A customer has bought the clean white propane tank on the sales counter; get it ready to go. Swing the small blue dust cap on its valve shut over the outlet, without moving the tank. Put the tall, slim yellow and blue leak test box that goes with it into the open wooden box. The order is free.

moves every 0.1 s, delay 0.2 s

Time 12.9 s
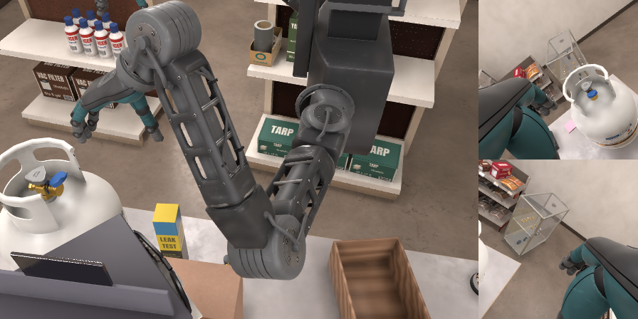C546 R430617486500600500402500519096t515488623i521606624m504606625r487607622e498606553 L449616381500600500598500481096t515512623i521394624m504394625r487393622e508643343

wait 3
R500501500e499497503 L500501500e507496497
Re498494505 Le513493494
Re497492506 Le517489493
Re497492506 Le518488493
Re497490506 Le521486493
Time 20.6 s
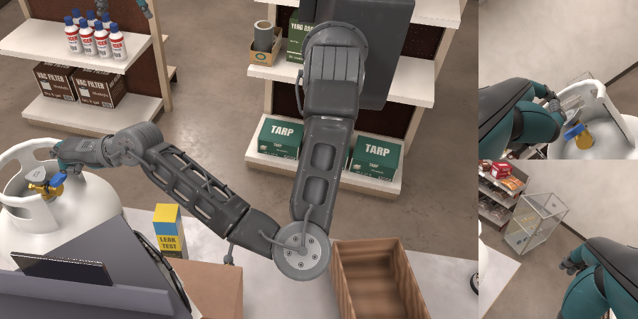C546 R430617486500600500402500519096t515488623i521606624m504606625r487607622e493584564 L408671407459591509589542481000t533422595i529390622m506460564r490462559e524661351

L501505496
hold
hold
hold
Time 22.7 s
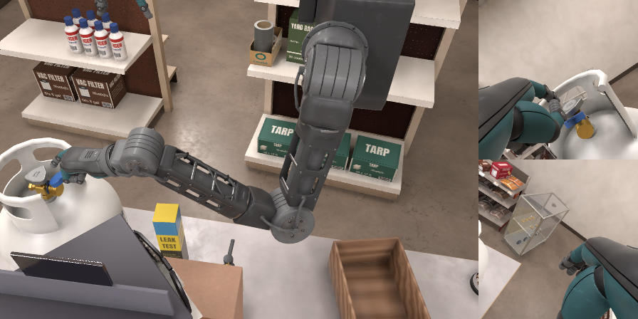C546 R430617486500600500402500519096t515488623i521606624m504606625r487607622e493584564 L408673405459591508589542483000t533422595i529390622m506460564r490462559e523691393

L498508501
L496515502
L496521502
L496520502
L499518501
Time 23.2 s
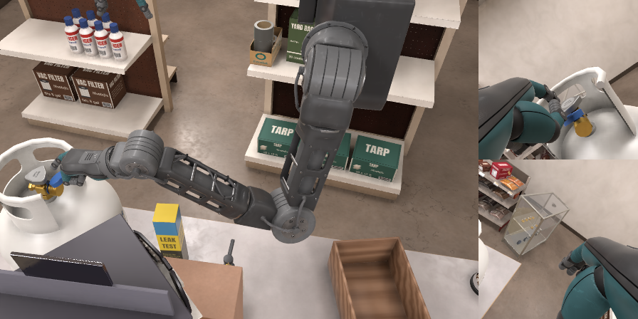C546 R430617486500600500402500519096t515488623i521606624m504606625r487607622e493584564 L407677405459591508589542483000t533422595i529390622m506460564r490462559e525691394

L501514501
L504511500
L505508499
L506507499
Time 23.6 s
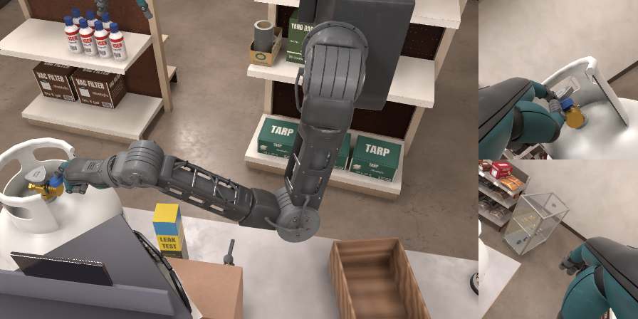C546 R430617486500600500402500519096t515488623i521606624m504606625r487607622e493584564 L407684406459591508589542483000t533422595i529390621m506460564r490462559e528692395

L505507499
L505508499
L504508499
L503509500
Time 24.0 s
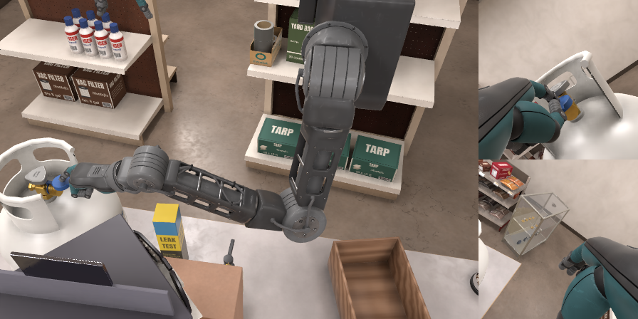C546 R430617486500600500402500519096t515488623i521606624m504606625r487607622e493584564 L409687405459591508589542483000t533422595i529390621m506460564r490462559e532693395

L501509500
L501510500
L500510499
L500509500
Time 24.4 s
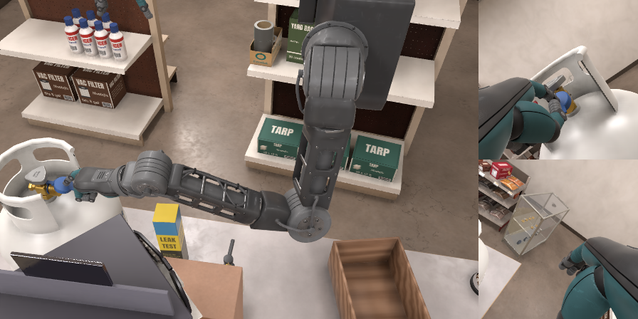C546 R430617486500600500402500519096t515488623i521606624m504606625r487607622e493584564 L410690405459591508589542483000t533422595i529390621m506460564r490462559e534693395

L499508500
L498508500
L497508500
L496507501
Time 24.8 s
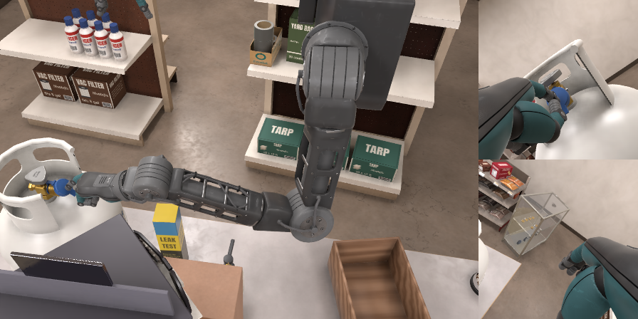C546 R430617486500600500402500519096t515488623i521606624m504606625r487607622e493584564 L410694405459591508589542483000t533422595i529390621m506460564r490462559e535693395

L496506501
L496504500
L497504500
L497504501
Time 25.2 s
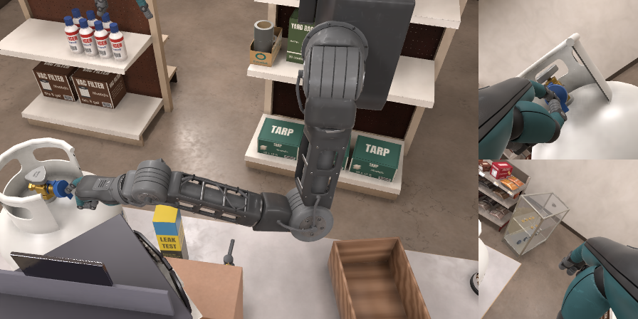C546 R430617486500600500402500519096t515488623i521606624m504606625r487607622e493584564 L409697405459591508589542483000t533422595i529390622m506460564r490462559e534693396

L497503501
L497502501
L497502500
L497502500
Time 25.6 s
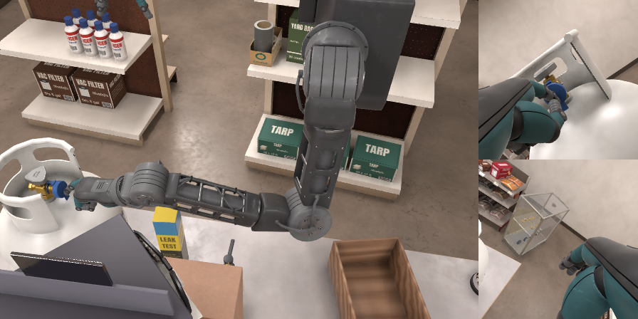C546 R430617486500600500402500519096t515488623i521606624m504606625r487607622e493584564 L407698405459591508589542483000t533422595i529390622m506460564r490462559e534693396

L497501500
hold
L499500500
hold
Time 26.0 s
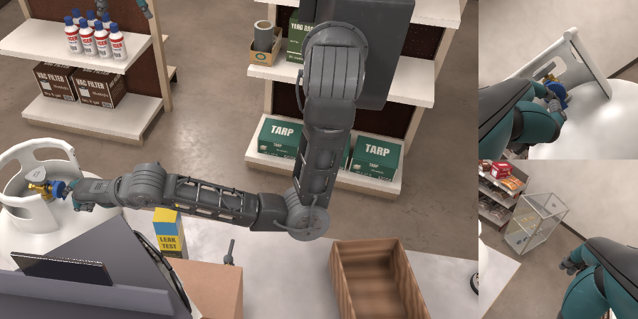C546 R430617486500600500402500519096t515488623i521606624m504606625r487607622e493584564 L406698406459591508589542483000t533422595i529391622m506460564r490462559e533693396

Li500498499
hold
L499500500
L498500501
Li500497499
hold
L498501500
Li500495498
hold
L499500500
L502500500i501494498
L506500500i501494498
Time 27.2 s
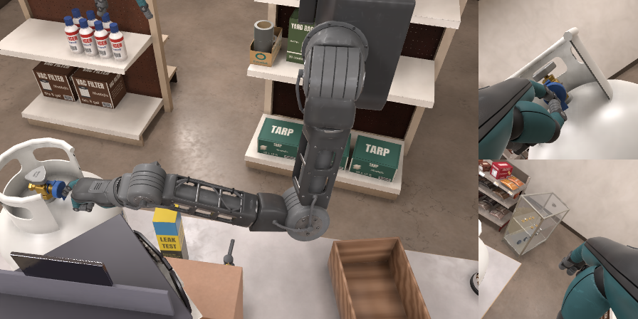C546 R430617486500600500402500519096t515488623i521606624m504606625r487607622e493584564 L406698406458591508589542483000t533422595i528392622m506460564r490462559e533693396

L512499499500499499500i501494498e510502504
L518499500500499498500i500498499e514502504
L525499501500499495500i500503501e517502504
L529499503499498493500e520499494
